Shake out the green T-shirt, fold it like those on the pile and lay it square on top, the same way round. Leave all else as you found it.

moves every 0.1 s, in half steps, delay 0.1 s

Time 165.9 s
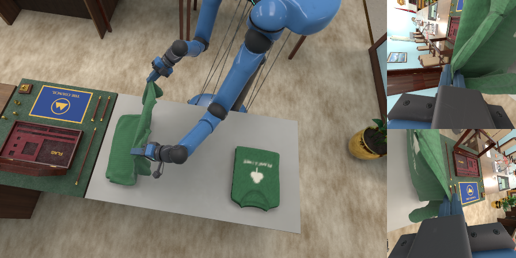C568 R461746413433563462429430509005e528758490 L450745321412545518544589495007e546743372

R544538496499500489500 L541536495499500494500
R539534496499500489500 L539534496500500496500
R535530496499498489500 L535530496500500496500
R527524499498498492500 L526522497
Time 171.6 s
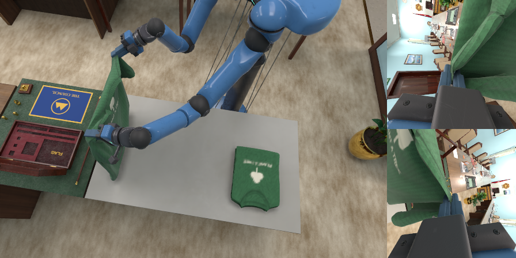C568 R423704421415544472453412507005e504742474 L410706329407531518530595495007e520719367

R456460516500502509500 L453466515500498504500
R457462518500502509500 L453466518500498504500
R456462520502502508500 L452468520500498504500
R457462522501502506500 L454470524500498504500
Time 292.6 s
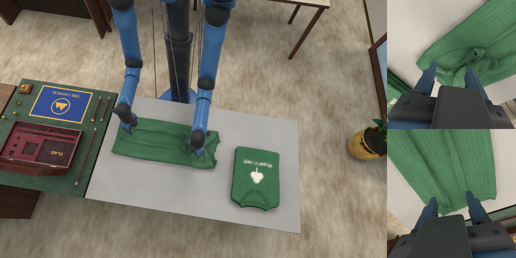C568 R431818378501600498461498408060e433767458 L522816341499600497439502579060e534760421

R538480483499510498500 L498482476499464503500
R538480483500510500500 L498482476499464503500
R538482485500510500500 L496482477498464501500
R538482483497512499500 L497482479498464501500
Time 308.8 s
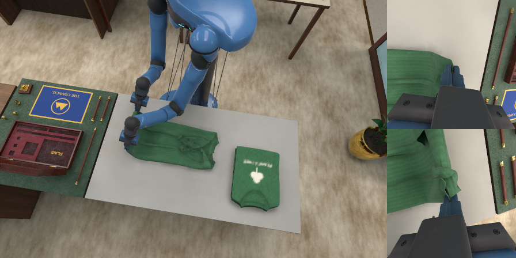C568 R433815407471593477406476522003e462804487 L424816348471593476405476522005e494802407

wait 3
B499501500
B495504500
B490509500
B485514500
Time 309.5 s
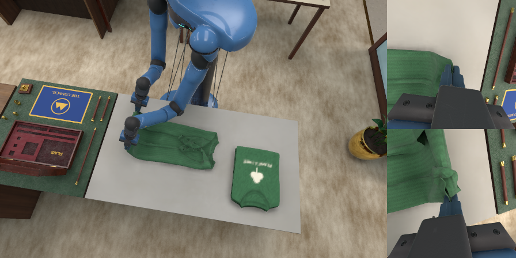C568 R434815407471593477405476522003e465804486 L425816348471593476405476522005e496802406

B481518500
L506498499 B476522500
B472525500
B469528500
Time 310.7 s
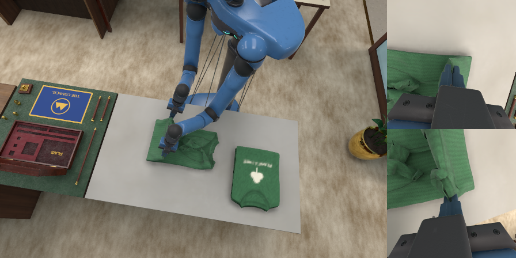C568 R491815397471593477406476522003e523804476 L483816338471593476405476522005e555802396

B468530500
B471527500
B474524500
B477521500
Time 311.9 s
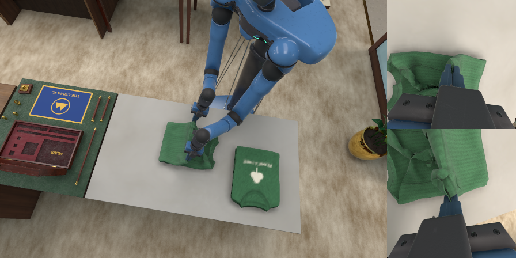C568 R520815392471593477405476522003e549804472 L511816333471593476405476522005e581802392

hold
hold
hold
hold
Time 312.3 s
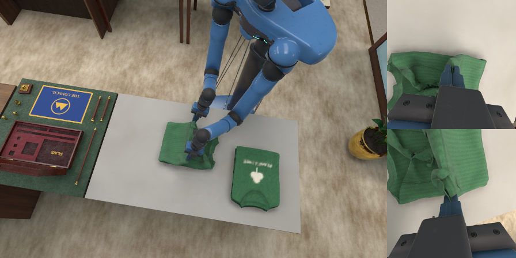C568 R520815392471593477406476522003e549804472 L511816333471593476405476522005e581802391

R498500501 L498500501
R495498503 L495498503 B499501501
R491498505500502500500 L489498504 B497502503
R488500507 L483500507500502500500 B496503504
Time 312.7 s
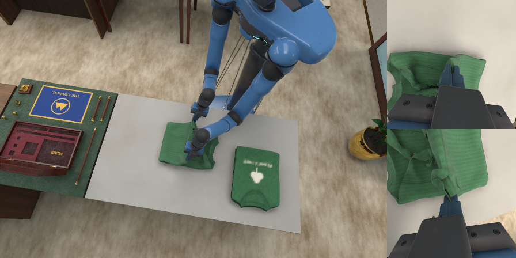C568 R520815392471593477405476522003e549804472 L511816333471593476405476522005e581802391

R484500509501502502500 L478498510 B496504505
R478498510 L472498511501504502500 B494506507
R472498511500504500500 L466500513 B493506508
R468500513500506500500 L462500515498504501500 B492507508
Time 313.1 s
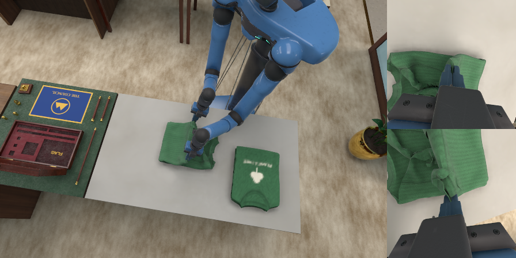C568 R520815392471593477405476522003e551804471 L511816333471593477405476522005e583800390

R466500517 L459498517498504501500 B492508509
R463498519498504501500 L455498519500504500500 B490508511
R462498517498506501500 L451498519501504502500 B490508512
R458498519501506502500 L447498521501506502500 B489510512
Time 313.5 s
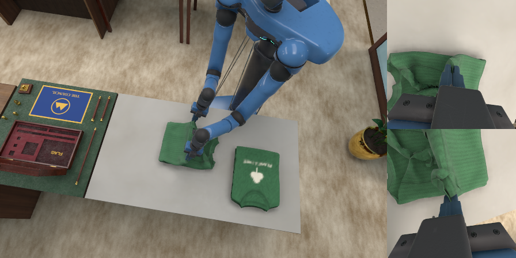C568 R519815392471593477406476522003e553805471 L511816333471593476405477522005e585798389

R456500520501504502500 L444498523501506502500 B489510512
R454500519500506500500 L444500523498506501500 B488510513
R453498522500506500500 L442498524498506501500 B488510514
R453498522501506502500 L442498524501506502500 B488511513
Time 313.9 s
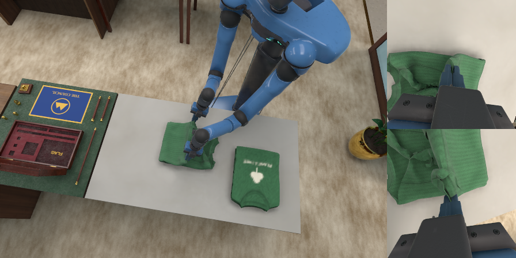C568 R519815392471593477406476523003e557805469 L510816333471593476405477523005e588793388

R455500521501506502500 L442498524501504502500 B488511513
R455500521500506500500 L444498523498504501500 B488511513
R455500521500506500500 L446498522498506501500 B488510513
R456498520 L446498522501506502500 B489510513
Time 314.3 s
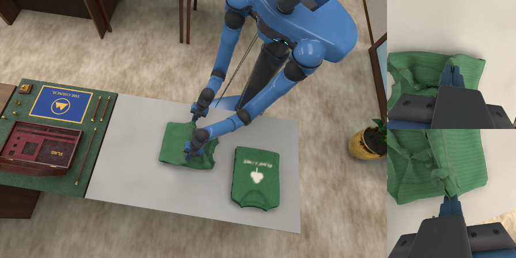C568 R519815392471593477406476523003e561805467 L510816333471593476405476522005e592788387

R458498519501504502500 L446498522501506502500 B489509512
R460500518500506500500 L449500520 B490509511
R462500517500506500500 L455500519500504500500 B491508511
R466498517 L459498517500504500500 B491508510
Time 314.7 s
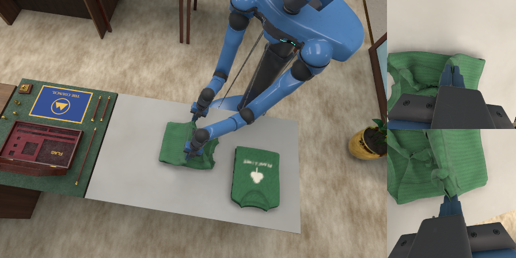C568 R519815392471593477406476523003e564805466 L510816333471593476405476522005e594782386

R471498514499504503500 L462498515499504503500 B492507509
R475498512 L468498513499504503500 B493506508
R476500511500502500500 L472498511 B494505507
R480500509500502500500 L476500511500502500500 B495504505
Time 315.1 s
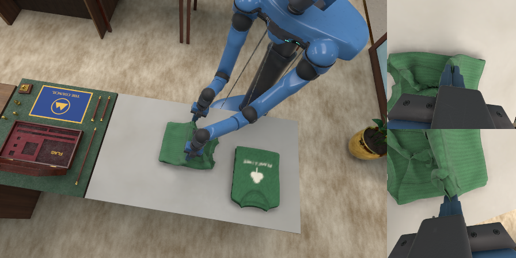C568 R520815392470593477406475522003e566805465 L511815333470592476406476522005e596779386

R485498506500502500500 L482498505500502500500 B497503504
R490498503500502500500 L489500504 B498502502
R497500502
L498498501
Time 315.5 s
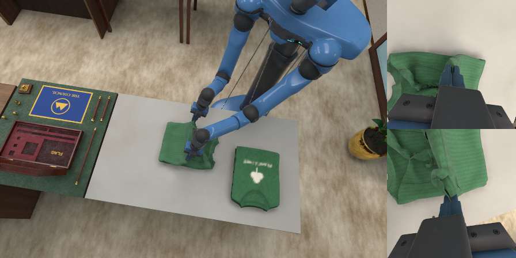C568 R519815392471593477406476522003e567805465 L510816333471593476405476522005e596776385

hold
hold
L500500500
hold
hold
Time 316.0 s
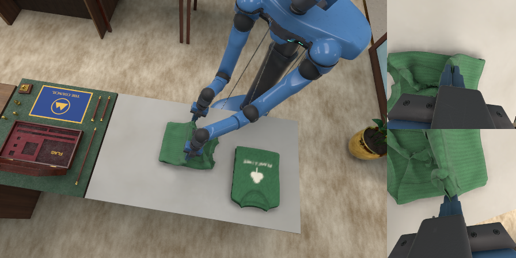C568 R519815392471593477406476523003e567805465 L510816333471593476405476522005e596776386

R506502499501500502500 L506502499501500502500
R512506498503502505500 L512506498503502505500
R520512495505502509500 L519512494507502508500
R527518494508502509500 L525516491508502509500
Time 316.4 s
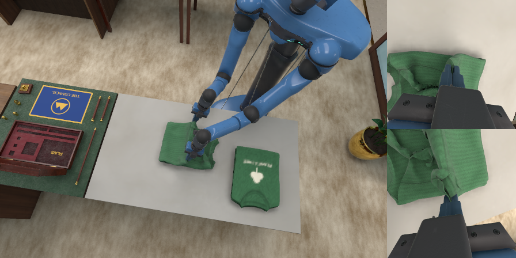C568 R522817392468592479407472523003e569805465 L512817333468592479406473522005e599779385

R531522494509504511500 L527518491510504513500
R531522494510504513500 L530522492510504513500
R528522493510502513500 L527524491510504513500
R528524493510502513500 L527524491510504513500
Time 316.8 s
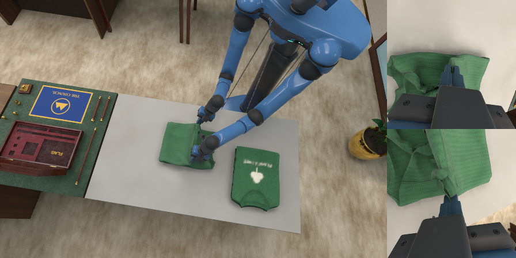C568 R528822390459590487410462523003e574806465 L519822331459590486410462523005e607785384

R528526496510504513500 L527524494510502513500
R526526497510504513500 L525524495511502515500
R523526496510502513500 L523526496511502515500
R523526496508500514500 L520526495508502514500
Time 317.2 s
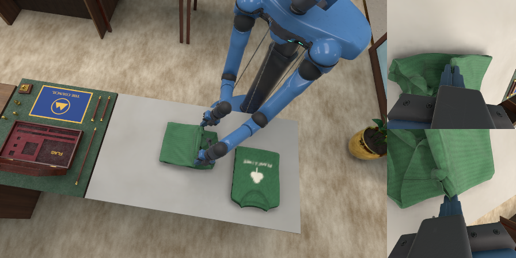C568 R534828389450586495415452521003e578806465 L524828329450586494415452521005e615791383

R521528497508502514500 L520528495508502514500
R520528498511502515500 L521530497511502515500
R519528496510502513500 L520528498511502515500
R519528496508502514500 L519528496508502514500
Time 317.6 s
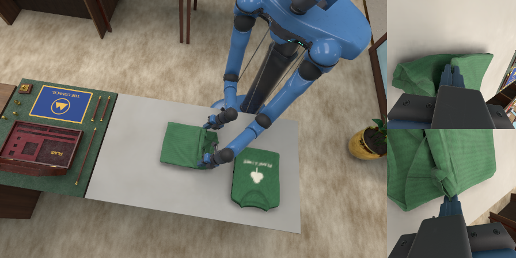C568 R538835388441581501421442519003e581806465 L529834329441580501421441518005e621795383

R515526498508500514500 L515528498508502514500
R512524500509500511500 L513526499509502511500
R509518500507502508500 L509520500507500508500
R506512499503500505500 L506512499503500505500
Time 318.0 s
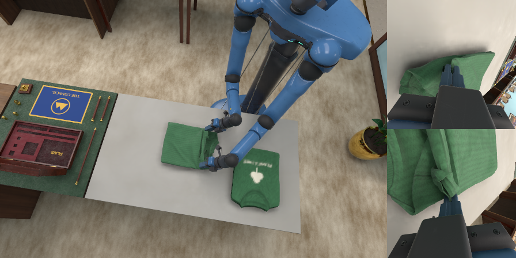C568 R541840388435575506426434516003e583806464 L531839328435575506426435516005e624796383

R503506501 L504506500502500503500
R501502502
hold
hold
R500500500500502500519 L500500500500500500517
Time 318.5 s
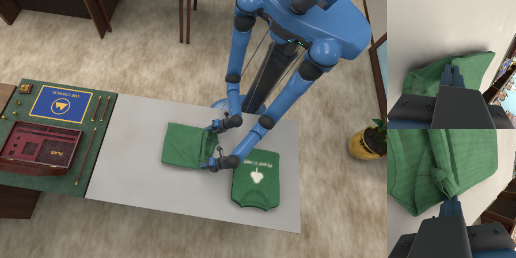C568 R542841388433574506427433515003e583806464 L532841328433574507427433515005e625797383

hold
hold
hold
hold
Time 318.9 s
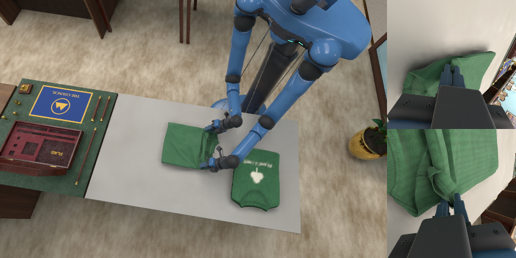C568 R542841388433574507427433516022e583806463 L532841328433574507427433515020e625797383

hold
hold
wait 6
R506498499501498497500 L504498500499500498500
R513500499500498496500 L512500498499500494500
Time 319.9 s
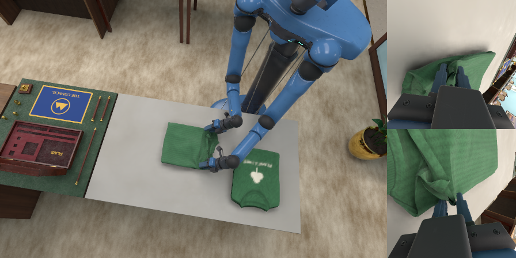C568 R542841388434575507426434515022e583806463 L532841328434574507427433515022e625797383

R521500497498500492500 L521500497498500492500
R528498496499500489500 L525498495497500490500
R528496496499498487500 L525496495498500488500
R523496496499498487500 L523496496497500486500
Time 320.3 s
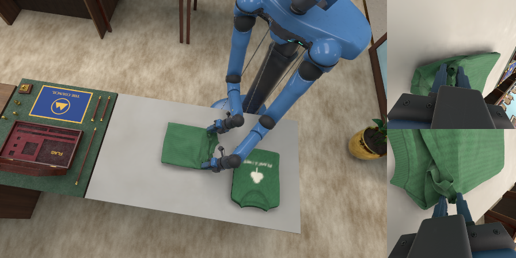C568 R548841387440580505421440515022e584806463 L537841327440579506422440516022e626797383

R516494496495500487500 L517494497495498487500
R512490498491500489500 L512490498493498488500
R509484500490498490500 L508484498491498489500
R506478499490498490500 L506478499490500490500
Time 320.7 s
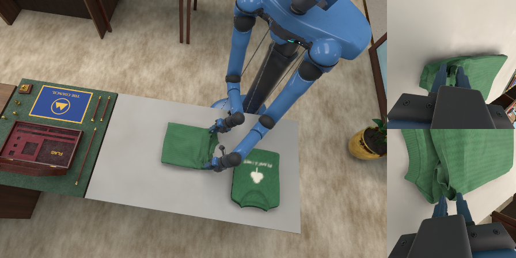C568 R551838386447585500416448518022e584806464 L541838326447585500416448518022e626798384

R504474500490500490500 L505472501490500490500
R504470500490500490500 L505468501490498490500
R504468500491498492500 L504468500490498490500
R503468501492498493500 L503468501491498492500
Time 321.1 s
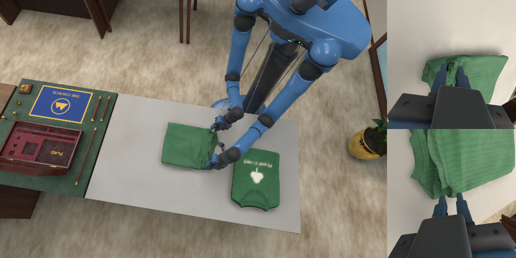C568 R551833386453588494413455521022e583807465 L542833326453588494413455521022e625798385

R503474501494500494500 L501474502493500495500
R503482501495500496500 L502482499495500496500
R500490500
L500498500
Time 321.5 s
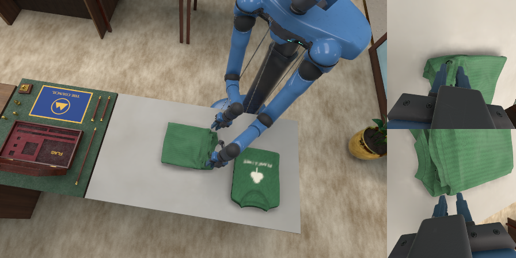C568 R552828386457590489411460522022e582807466 L542828326457590489411460523022e623797386

R500500500
hold
hold
B503497495
B509492486
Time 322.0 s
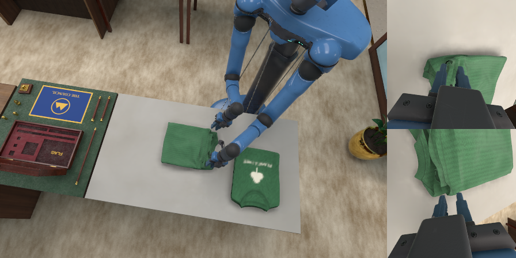C568 R551828387456589490411459522022e582807466 L541828327457590489411460523022e622797386

L497500502 B516487477
B522482469
B526477462
B529474458
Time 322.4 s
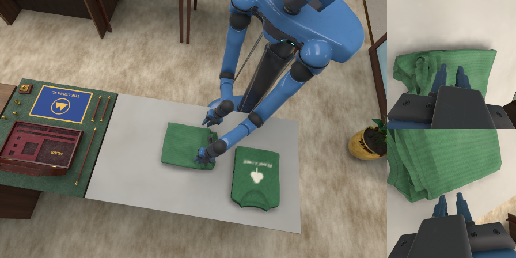C568 R531828394456589494414459530022e569807471 L516828336456590494414460531022e602797387

B531473455
B531473453
B530473454
B528475458
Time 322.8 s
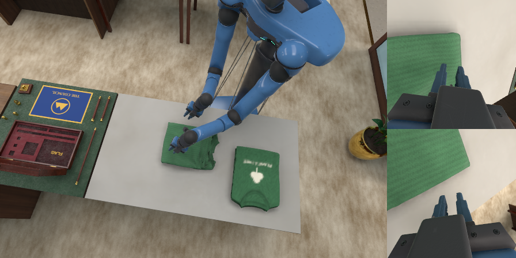C568 R503828410456590500419460542022e551807480 L479828354456590500419460543022e572797392

B524479464
B519483471
B514488478
B508494488
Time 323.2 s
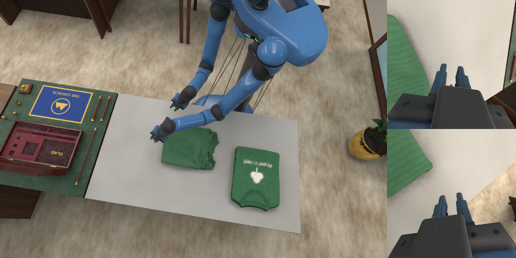C568 R485828422456590504423460550022e540807487 L456828369456590504423461550022e552797398

hold
hold
hold
hold
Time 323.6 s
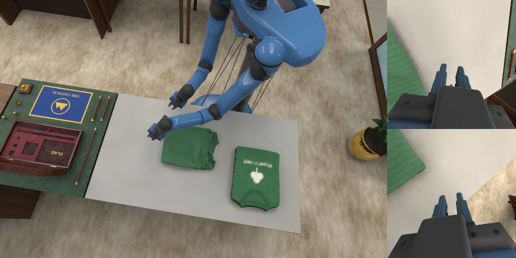C568 R485828423456589504424460550022e540807487 L456828370456590504424460551022e551797399

hold
R499502494500498496534 L503502494501498497534
R500504484501494493500 L512504481501494493500
R500508472500490491500 L522508469499488489500
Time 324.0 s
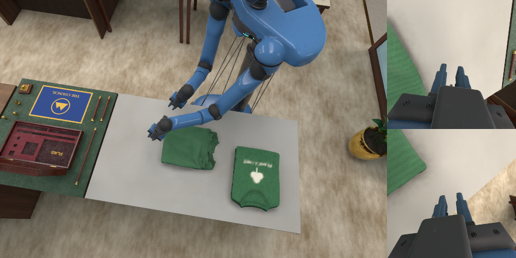C568 R484828421458591504421462549022e539806486 L456828368458591503422462549032e551797398

R501512465499486487500 L527512462499484487500
R499512462499482482500 L530514455499484482500
R499514457498482480500 L531514453500482479500
R499514454498482480500 L531514450501480481500
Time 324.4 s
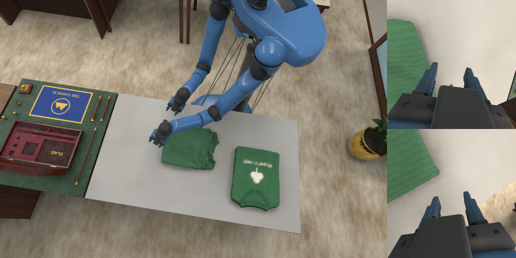C568 R484831412470595499412472538056e535803481 L463831358470595498412473538056e549795395

R499514454498480480500 L534514451499482482500
R500514456500480479500 L536512450498482480500
R501512458499482482500 L534512451500482479500
R501510461499484482500 L530512455499482482500
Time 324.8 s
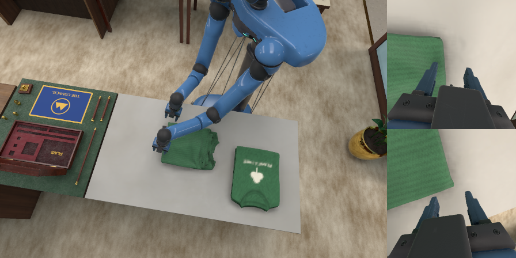C568 R484835402485599495404486525056e529798473 L470835347485599495404487525056e547791390

R501510465500484484500 L528512461498484485500
R500508472498488488500 L523508471499488487500
R501504481498492492500 L514504480500492491500
R500500491 L508500491
